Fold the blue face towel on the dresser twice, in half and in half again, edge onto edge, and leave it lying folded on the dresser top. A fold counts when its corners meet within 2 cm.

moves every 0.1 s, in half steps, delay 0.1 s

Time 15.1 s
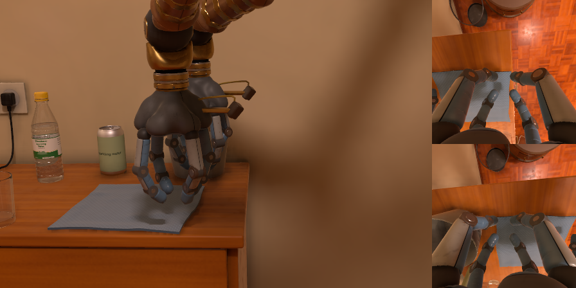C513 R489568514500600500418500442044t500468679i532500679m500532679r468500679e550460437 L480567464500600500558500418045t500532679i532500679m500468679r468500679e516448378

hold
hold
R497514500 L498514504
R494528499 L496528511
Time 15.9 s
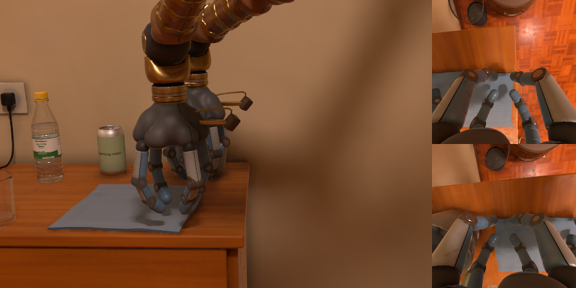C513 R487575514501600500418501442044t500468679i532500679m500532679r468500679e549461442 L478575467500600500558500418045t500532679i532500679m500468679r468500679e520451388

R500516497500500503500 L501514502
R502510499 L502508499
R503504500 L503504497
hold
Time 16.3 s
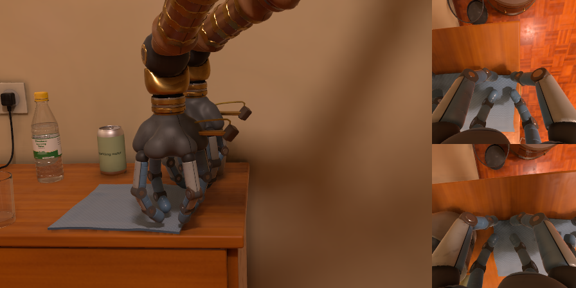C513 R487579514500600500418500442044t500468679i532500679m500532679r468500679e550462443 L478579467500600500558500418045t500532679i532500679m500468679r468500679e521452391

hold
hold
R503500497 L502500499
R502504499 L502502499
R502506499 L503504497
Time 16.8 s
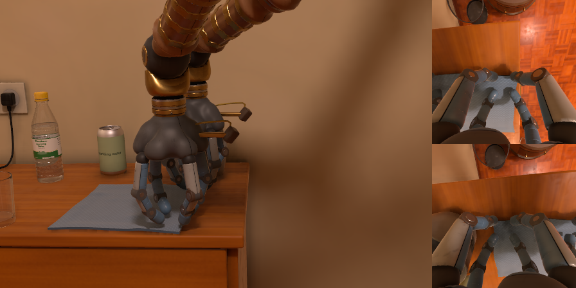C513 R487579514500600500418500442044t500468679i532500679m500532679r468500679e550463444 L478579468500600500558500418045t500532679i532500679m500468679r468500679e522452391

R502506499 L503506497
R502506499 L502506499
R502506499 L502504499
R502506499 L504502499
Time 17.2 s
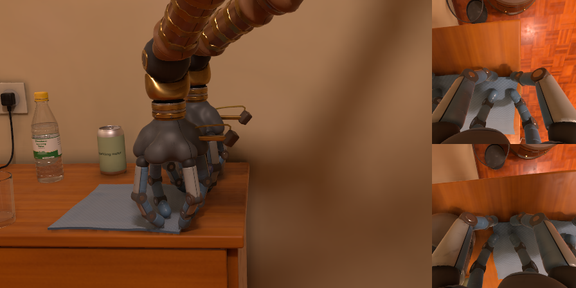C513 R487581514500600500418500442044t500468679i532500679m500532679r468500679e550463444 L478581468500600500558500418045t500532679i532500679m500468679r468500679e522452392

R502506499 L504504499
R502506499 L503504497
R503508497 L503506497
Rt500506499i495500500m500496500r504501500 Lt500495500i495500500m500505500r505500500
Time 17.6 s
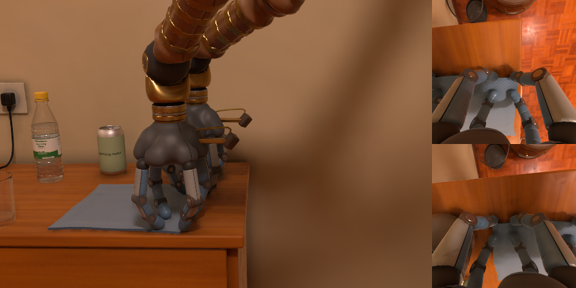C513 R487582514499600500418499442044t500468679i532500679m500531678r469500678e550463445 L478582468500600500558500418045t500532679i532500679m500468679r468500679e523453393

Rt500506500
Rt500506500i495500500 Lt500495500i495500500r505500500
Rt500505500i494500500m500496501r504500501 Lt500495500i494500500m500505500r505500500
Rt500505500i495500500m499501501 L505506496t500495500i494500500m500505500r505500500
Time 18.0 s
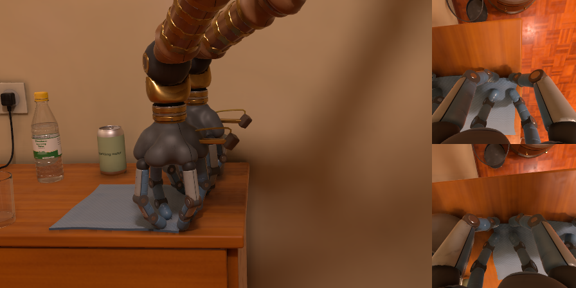C513 R486582513499600500418499442035t500474679i527500679m501529678r473500678e550464445 L478582468499600500558501418036t500527679i528500679m500471679r473500679e523453393

R506506501t500505500i494500500r503500501 Lt500495500i494500500m500501500
Rt500505500i494500500r505501500 L505504496t500494500i494500500r505500501
Rt500505499i494500499 Lt500494500i494500500
Rt500506499i494500499r504500500 L505504496t500494499i494500499m499499500r505500500
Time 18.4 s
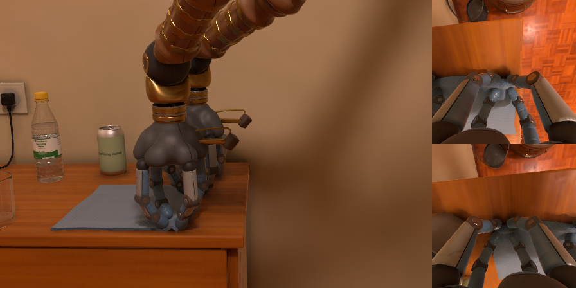C513 R486582513499600500418499442029t500480679i521500679m501529679r477500678e550464445 L478582468499600500558501418028t500520679i521500680m501473679r479500679e523453394

Rt500505500i494500500r504500501 Lt500494500i493500499r505500500
Rt500504500i495500500r504500500 Lt500495500i494500499r505500500
R506508501t500505500i495500500r499500500 L505504496t500495500i495500500r505500500
Rt500505500i494500499 Lt500494499i495500500r499500500
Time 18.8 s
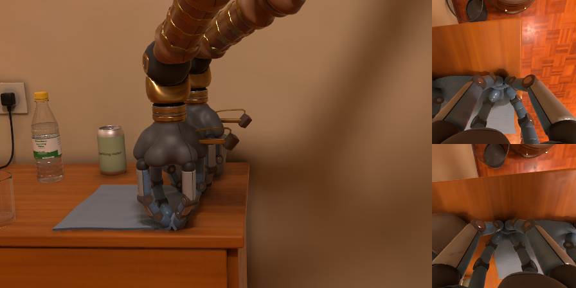C513 R486582513499600500418499442024t500485679i515500679m501529679r481501679e550464445 L478582468499600500558501418023t500515680i515500679m501472679r483500679e523453394

Rt500505500i494500500 Lt500493499i495500500
Rt500506500i494500500 Lt500498499i494500500
R504506499t500506499i493499500 Li493500500
Rt500507500i492499501 Li492501501r500502500
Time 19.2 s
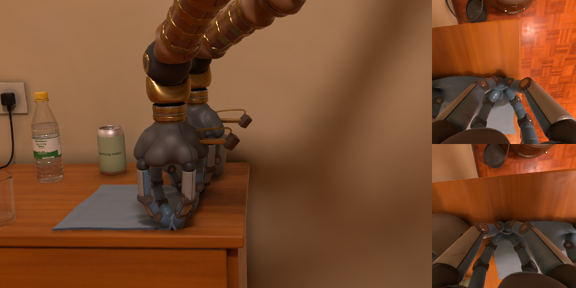C513 R486582513499600500418499442019t500490680i511501680m500529679r479501678e550464445 L478582468499600500558500418021t500512680i510499680m500472679r482498679e523453394

R503508500t500508499i491499499m500501500 Lt500497499i492501500
Rt500511495i488499493m500491497r508499497 Lt500491496i490500493m500508497r509501496
R503510500t500517489i478498487m500482492r517499492 Lt500485492i483501486m500516493r517501491
R502508499t500521486i471497482m500476489r523499488 L500504497t500481489i478501481m500522489r523502487
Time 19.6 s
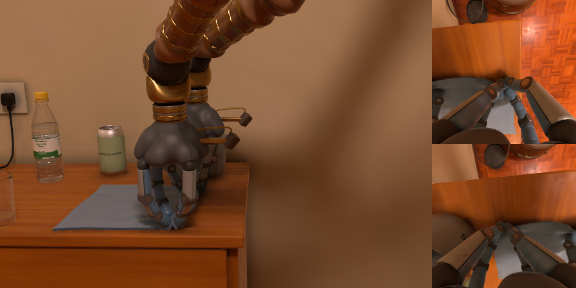C513 R487582514500600500418500442018t500491682i507503683m500529679r480501678e550463445 L478582468500600500558500418021t500513680i505499681m500473678r482498679e523453394

Rr518500489 L502502499i478502483
R500506500 Lm499517491
Ri471496483 L503502497
hold
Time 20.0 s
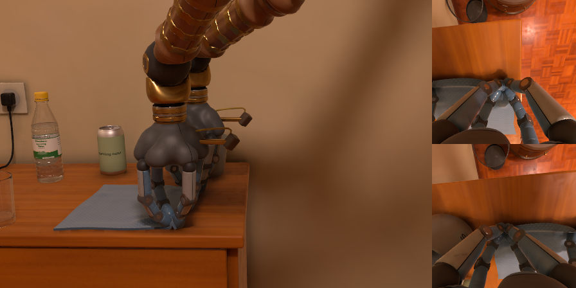C513 R487582513500600500418500442006t500493681i506504682m498518675r486501676e550463445 L478582468500600500558500418014t500511679i505498679m501477676r484497678e523453394

hold
R505490496500500503500r516499491 L506486495501500502500
R508472494501498504500t500520488 L511468491501498504500
R512454490502498506500 L514452489501498504500
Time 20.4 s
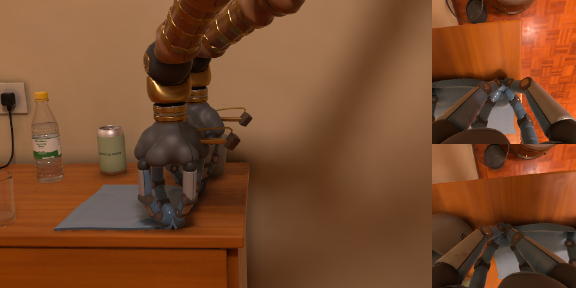C513 R487581513499600499418499442005t500493680i506505682m497518675r487501676e550463444 L479581467499600500558501418014t500511679i505498679m501477676r484497678e523453391

R516440487501498507500e513486459 L518440488501498507500
R517432486502498509500t500520489e513482456 L521432485501498507500e476480442
R517428486502496509500e516482456 L521426485501496507500e476478445
R514424486502496509500e517482458 L521424485501496507500e480478447
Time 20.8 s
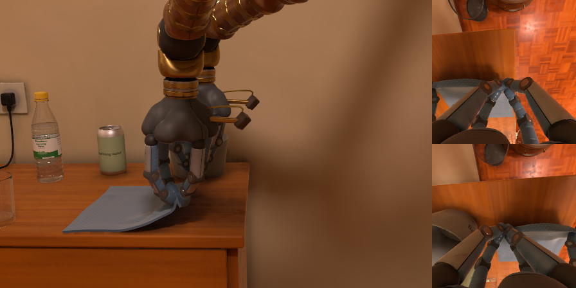C513 R490567511493600501420495440005t500493681i506505682m497518675r487501676e556460431 L482567465493600501559505420014t500511679i505498679m501477677r484496678e516449373

R517422486499496508500t500520488e516482459 L524422485499496508500e481478451
R517420486500496510500i471495482e516480459 L523418487499496508500e482476455
R517420486502498509500 L523420487499498508500e484476461
R517422486501498507500 L523422487499498508500e485474466
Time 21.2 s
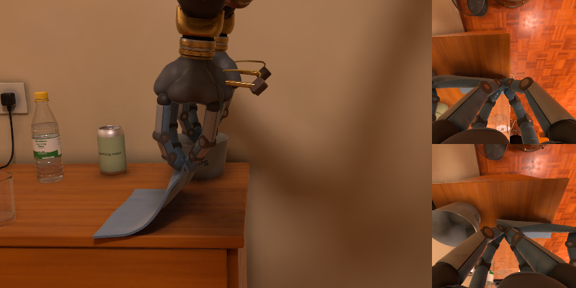C513 R492552508486599502422490438005t500494681i506505682m497518675r487502676e560457423 L486552462486599502561510421014t500511679i505498679m501477677r484496678e513446364

R516426487499496508500 L523426487499496508500e487476472
R515434490501496507500 L518432488501496507500e488480476
R514440491501498507500 L518440490499498506500e490482482
R511450491499498506500 L514450491499498506500e491484489
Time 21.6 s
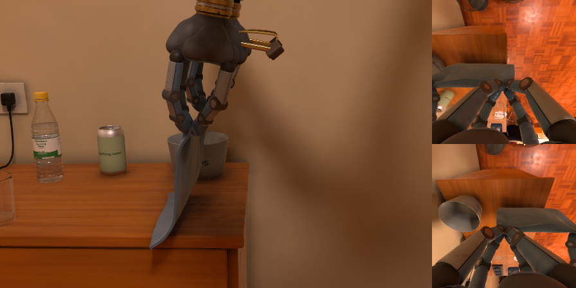C513 R495534505478598502425485436005t500494681i506505682m497518675r487502676e565452414 L491534458479598503562515423014t500511679i505498679m501477677r484496678e509440355

R509462492501498504500 L512460496499498506500
R506480498 L509478498
hold
R501498502
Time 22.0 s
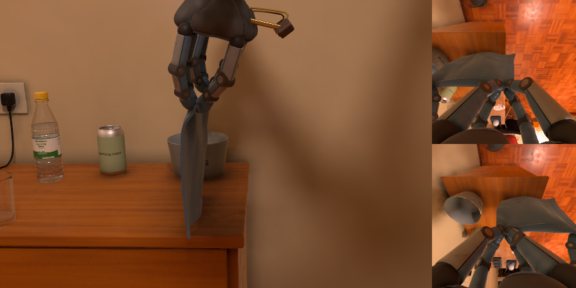C513 R497527503476597503426483435005t500494681i506505682m497518675r488502676e566450412 L492527457476597503562517424014t500511679i505498679m501477677r484496678e509438354

hold
hold
hold
R503500500
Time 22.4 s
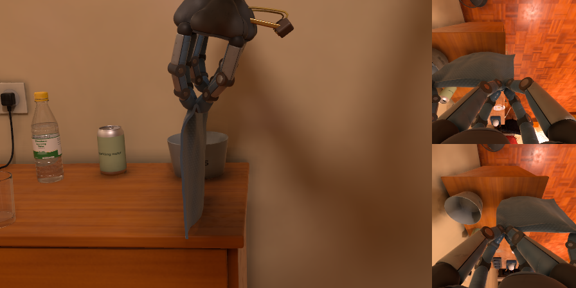C513 R496527504476597503426483435005t500494681i506505682m497518675r488502676e566450412 L492527457476597502562517424014t500511679i505498679m501477677r484496678e509438354

R504500502
hold
hold
hold
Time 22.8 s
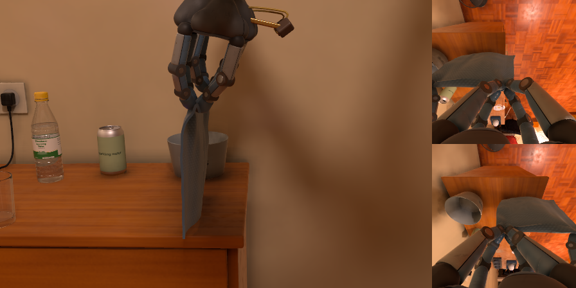C513 R497527504476597503426483435005t500494681i506505682m497518675r488502676e566451412 L492527457476597502562517424014t500511679i505498679m501477677r484496678e509438354

hold
hold
hold
hold
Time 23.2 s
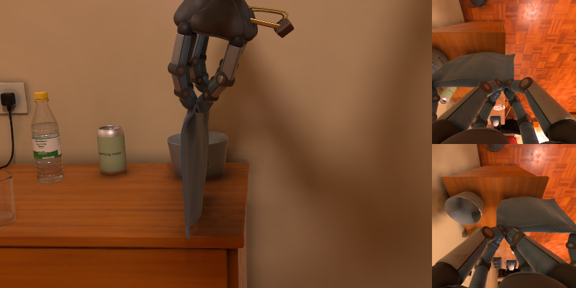C513 R497527504476597503426483435005t500494681i506505682m497518675r488502676e566451412 L492527457476597502562517424014t500511679i505498679m501477677r484496678e509438354

hold
hold
hold
hold
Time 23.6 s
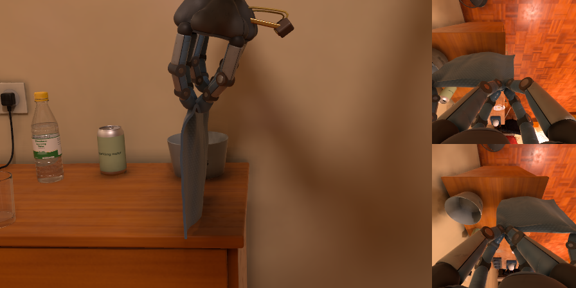C513 R497527504476597503426483435005t500494681i506505682m497518675r488502676e566451412 L492527457476597502562517424014t500511679i505498679m501477677r484496678e509438354

hold
hold
R491502502497500500500 L494504502
R481506502 L487510506
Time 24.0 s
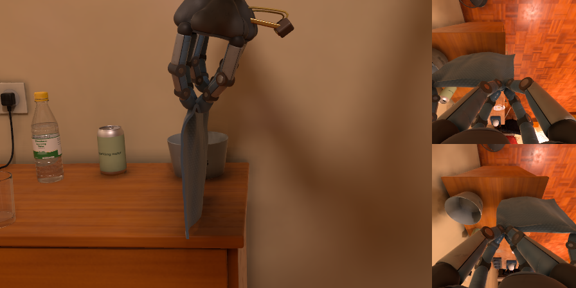C513 R496528504476597502426483435005t500494681i506505682m497518675r488502676e565451413 L492527457476597502562517424014t500511679i505498679m501477677r484496678e509438354

R477514503499500498500 L478516505500498497500
R474522503 L473520504
R468524502500500497500 L470524504500500497500
R466526502500500497500 L468526502
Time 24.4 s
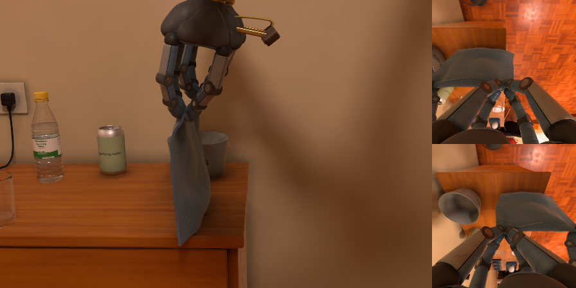C513 R489532504478598501425484435005t500494681i506505682m497518675r488502676e561452416 L486532459478598502563515424014t500511679i505498679m501477677r484496678e509439357

R464528503e471502524 L464528501500500497500e497498515
R461528503499500498500 L461528503500500497500
R458528503500500497500 L457528504500500497500
R457530504500500497500 L457530504
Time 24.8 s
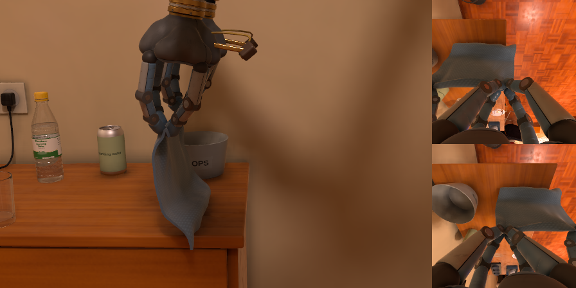C513 R480539505481598501425486435005t500494681i506505682m497518675r488502676e556452422 L477539459481598501564513424014t500511679i505498679m501477677r484496678e509440360

R454530504 L453530502502500499500
R448530503500500500500e462496536 L448530503
R443530503e456492538 L443530503499500498500
R436530503500500500500 L438530504
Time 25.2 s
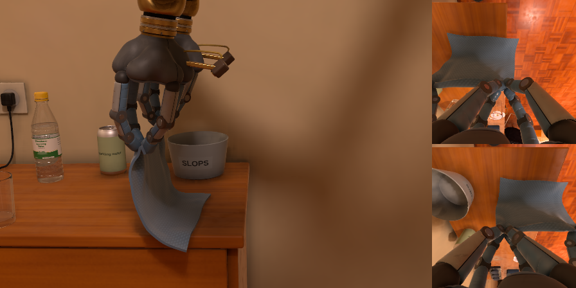C513 R468546506482598501425487435005t500494681i506505682m497518675r488502676e548452429 L465546460483599501564512424014t500511679i505498679m501477677r484496678e509440367

R437532505502500499500 L436532503502500499500
R440532505502500499500 L438534504502500499500e503498557
R450536502499500498500 L451536504500500497500
R467540501499500498500 L468538502500500497500
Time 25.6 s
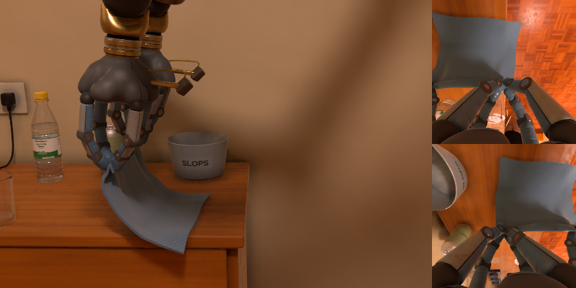C513 R455554507485599500424489435005t500494681i506505682m497518675r488502676e540452440 L451554461486599501564510424014t500511679i505498679m501477677r484496678e510440379

R492544499500500497500e480504539 L493544498500500497500
R513546497501500494500 L515546496499500496500
R530544496501500494500 L530544496501500494500
R540540496501500494500 L542540497501500494500
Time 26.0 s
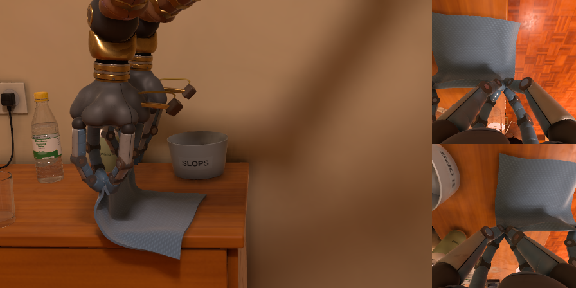C513 R455564507489599500424492435005t500494681i506505682m497518675r488502676e538453445 L451564461490599500565507424014t500511679i505498679m501477677r484496678e513443386

R545530495499500493500 L545532495501500494500
R543522496 L543522496501500494500
R540516496499500496500e509508498 L540516496499500496500
R537512495499500496500e506504498 L537512495499500496500
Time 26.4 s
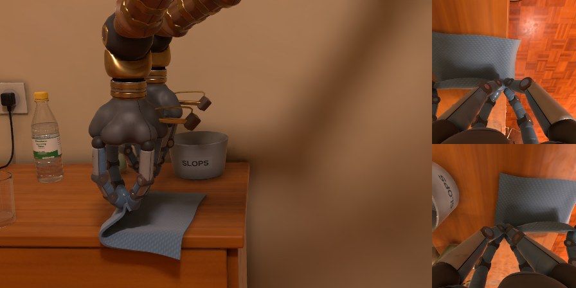C513 R465571506494600500424495435005t500494681i506505682m497518675r488502676e543457445 L462571461494600500565504424014t500511679i505498679m501477677r484496678e517448385

R532508498499500496500e506504501 L533506496
R527506499 L529504497500500497500
R517502499500500497500 L519502498
hold
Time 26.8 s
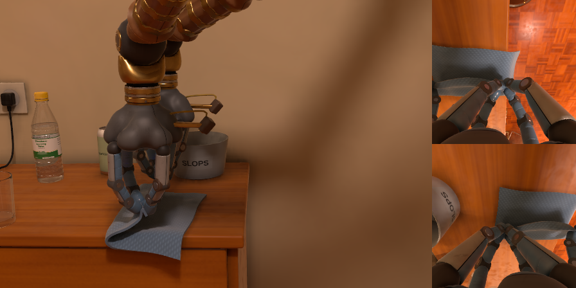C513 R470572506496600499424496435005t500494681i506505682m497518675r488502676e545458443 L467572460496600500565503424014t500511679i505498679m501477676r484496678e518450383

hold
L503498500
hold
hold
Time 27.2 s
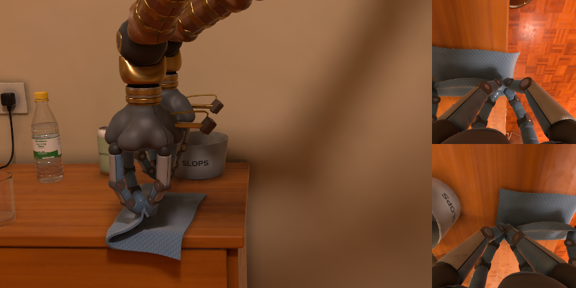C513 R471573506497600500424497435005t500494681i506505682m497518675r488502676e545459443 L467573460497600500565503424014t500511679i505498679m501477676r484496678e518450383

hold
R502496496
hold
R502498499
hold
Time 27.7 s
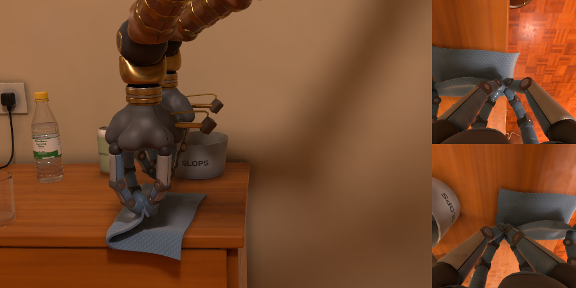C513 R470572505497600500424497435005t500494681i506505682m497518675r488502676e545458443 L467573460497600500565503424014t500511679i505498679m501477676r484496678e518450383

hold
hold
hold
hold
hold
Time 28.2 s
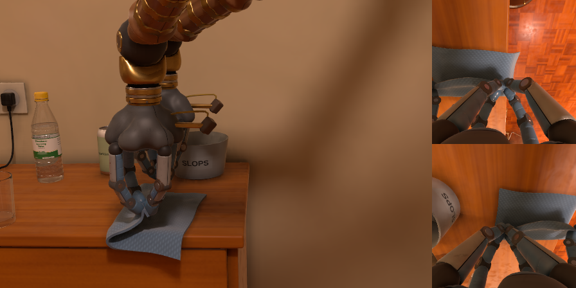C513 R470572506497600500424497435005t500494681i506505682m497518675r488502676e545458443 L467573460497600500565503424014t500511679i505498679m501477676r484496678e518450383

hold
hold
hold
hold
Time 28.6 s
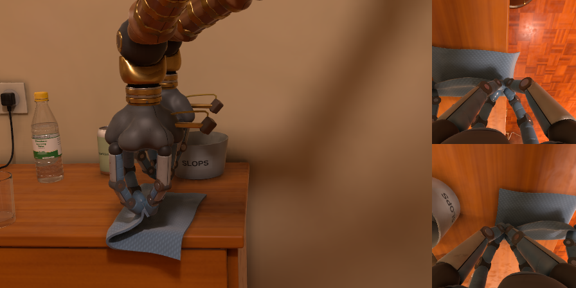C513 R470572506497600500424497435005t500494681i506505682m497518675r488502676e545458443 L467573460497600500565503424014t500511679i505498679m501477676r484496678e518450383

hold
R504500499 L503498497
R515504496500502500500 L511504494500502500500e499498506
R526510491500504500500 L521510491499504498500e503502500
R537516488502504499500 L530516489500506497500e506510495
R545522486500504497500 L537520485500506497500e510514490
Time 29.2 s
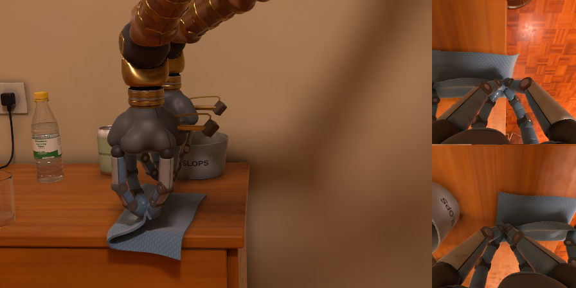C513 R473574505497600500423497437005t500494681i506505682m497518675r488502676e547459442 L469574459497600500564502423014t500511679i505498679m501477676r484496678e518450382

R547522485500506497500 L537520482500506497500e510514490
R547522485500506497500 L536520484500506497500
R540518488500506497500r515498490 L531518488500506497500
R531514493500504497500 L524514491500506497500
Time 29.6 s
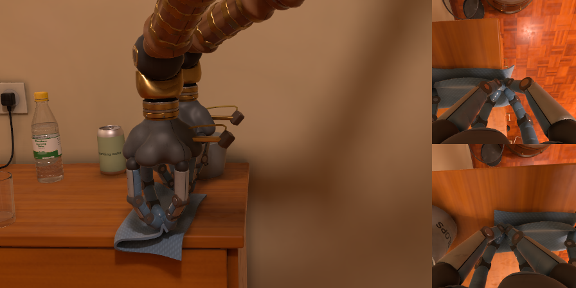C513 R484579501499600500420499440005t500494681i506505682m497518675r488502676e555463437 L477579456499600500560501420014t500511679i505498679m501477676r484496678e520454377

R517508499 L514506499
R508502509499500498500 L506502508499500498500
R503500513r512498492 L503500513
R504500515 L504498515
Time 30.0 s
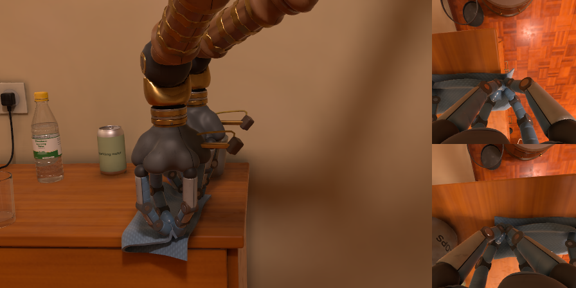C513 R487581501500600500419500441005t500494681i506505682m497518675r491502674e555463438 L479581456500600500558500419014t500511679i505498679m501478676r484496678e521455378

R504500515e488498510 L503498513
R503500513 L504498512
R502494506 L504494507
R503492503t500520489i471496483 L501492502t500484490i479502485r520504488
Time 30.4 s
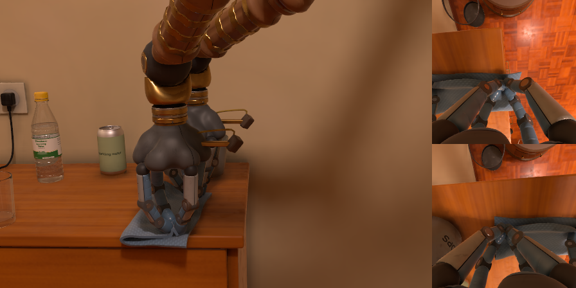C513 R487581505500600500419500441005t500494681i506505682m497518675r490503674e554463439 L480581459501600500558500419014t500511679i505498679m501477676r484496678e521454381

Rt500509493i484496490m503494496r503497496 L502492499t500493494i490502491m499510495r512504492
R502496499t500487499i509496497m503506501r487497502 Lt500513500i515502500m499498499r495504498
R502496499t500474498i526496498m503515504r477498505 Lt500519500i527502501m499489502r483503501
Rt500475498i530496497m502517504r477499505 Lt500522500i530501502m498486503r480502502
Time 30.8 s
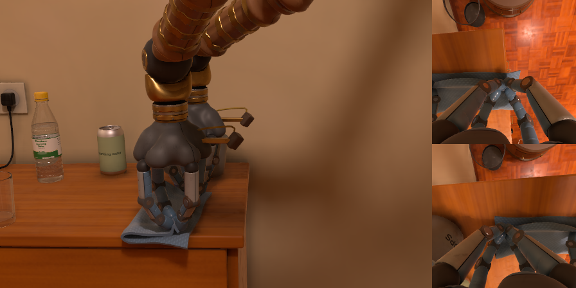C513 R487580505500600500419500441012t500488680i508503680m499520675r485500674e554463439 L480580459501600500558500419020t500517678i509500677m501477676r483499676e521454380

Rt500482499i525498499 Lt500515500i523500501
Ri512499499m500506501r493500501 Lt500507500i510500500m500495501r493500501
Rt500498500i503499500
hold
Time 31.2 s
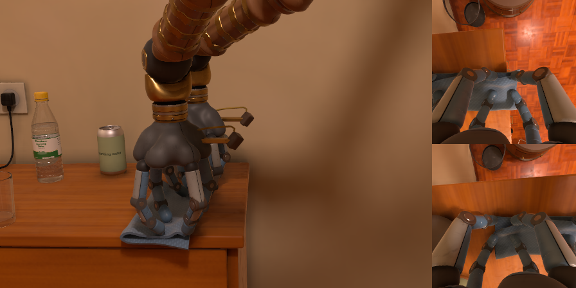C513 R487580505500600500419500441050t500465679i535500679m500535679r466500678e554463439 L480580459501600500558500419051t500535679i535500678m500465679r465500679e521454380

Lt500499500i499500500
R503498500
hold
L502498496
R501498502
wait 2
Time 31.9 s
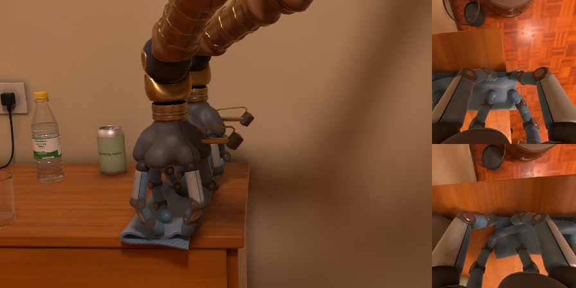C513 R487580505500600500419500441050t500465679i535500679m500535679r466500678e554463439 L480580459501600500558500419050t500534679i535500678m500465679r465500679e521454380

R503500500 L502498499
hold
R503498500 L503498497
hold
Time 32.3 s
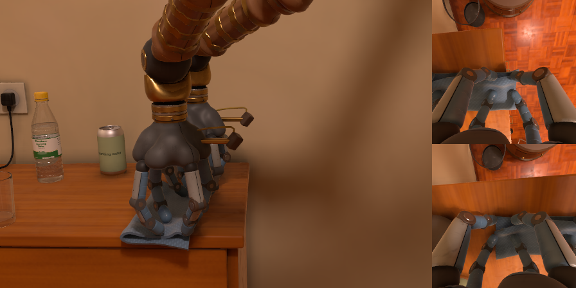C513 R487580505500600500419500441050t500465679i535500679m500535679r466500678e554463439 L480580458501600500558500419050t500534679i535500678m500465679r465500679e521454380

hold
hold
R506498498500506500500
R509498498500510500500 L504498499
R510498497501512502500 L507498499
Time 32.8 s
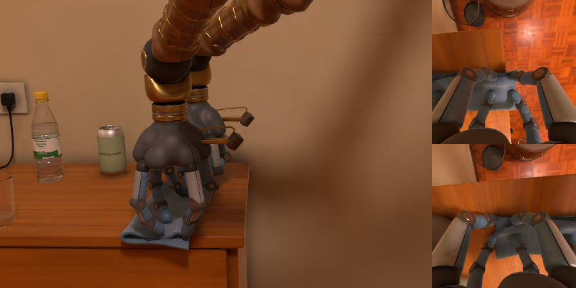C513 R488580505500600500418500442050t500465679i535500679m500535679r466500678e554463439 L480580458501600500558500419050t500534679i535500678m500465679r465500679e521454380

R512498496500512500500
R512500496500510500500 L506498498
R512500498500510500500 L506498498
R512498498500512500500
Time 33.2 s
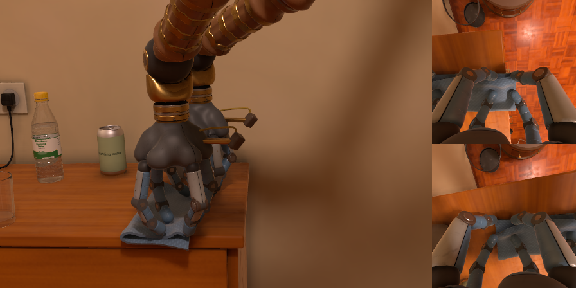C513 R490580504500600500413500450050t500465679i535500679m500535679r466500679e555462437 L481580458501600500558500419050t500534679i535500678m500465679r465500679e521455379

R510498497500512500500 L504498499
L504498499
hold
hold
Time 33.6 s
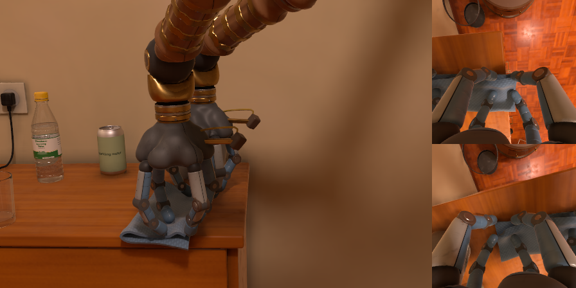C513 R491580504500600500410500456050t500465679i535500679m500535679r466500679e555462436 L481580458501600500558500419050t500534679i535500678m500465679r465500679e521455379

R499494498
R496488498
R497482497e487488497
R500478497
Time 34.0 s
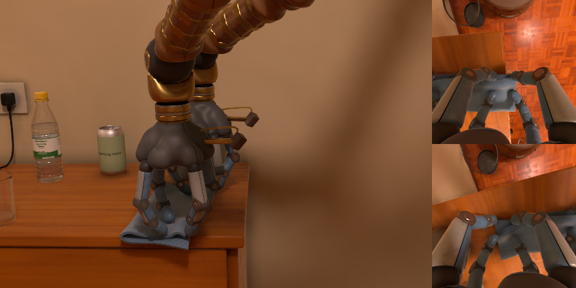C513 R490578504500600500410500456050t500465679i535500679m500535679r466500679e554461435 L481580458501600500558500419050t500534679i535500678m500465679r465500679e521455379

R502476499
R503478500
R502486499
hold
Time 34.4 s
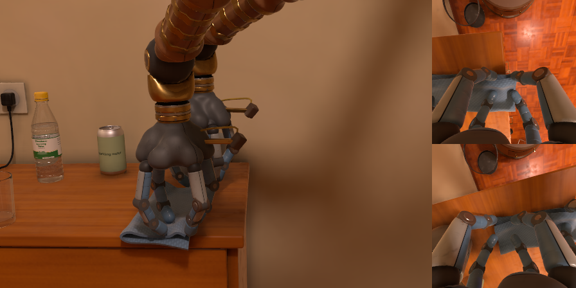C513 R490574504500600500410500456050t500465679i535500679m500535679r466500679e554459433 L481580458501600500558500419050t500534679i535500678m500465679r465500679e521455379

hold
hold
hold
R498502501501490504500
R496506501502480509500
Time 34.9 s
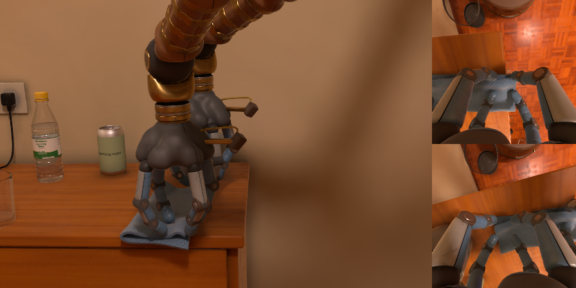C513 R490574504499600500411499455050t500465679i535500679m500535679r466500679e554459433 L481580458501600500558500419050t500534679i535500678m500465679r465500679e521455379

R494506502503476510500
R494506502503474510500
R496508501502474512500
R497508503502478512500e516516507
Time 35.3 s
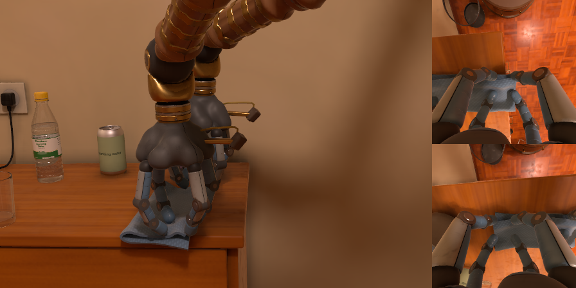C513 R488576504492600502421495439050t500465679i535500679m500535679r466500679e559463433 L481580458501600500558500419050t500534679i535500678m500465679r465500679e521455379

R498510501501486507500 L503498500
R500514500
R502514499
R502508499
